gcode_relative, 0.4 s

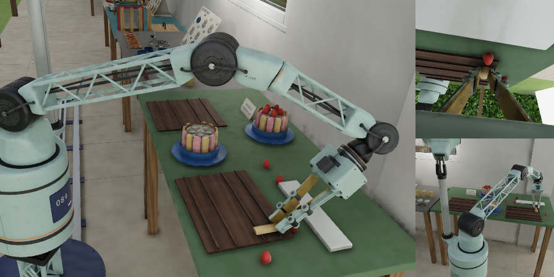R 881 -101 40, -61 -38 -69, 53 -85 0, 25. Base. Camera 837 -995 743, -17 86 -47, 97 23 7

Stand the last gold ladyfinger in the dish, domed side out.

G91 G1 X-2.0 Y1.5 Z18.1 A-0.4 B-0.5 C-0.5 S21.4
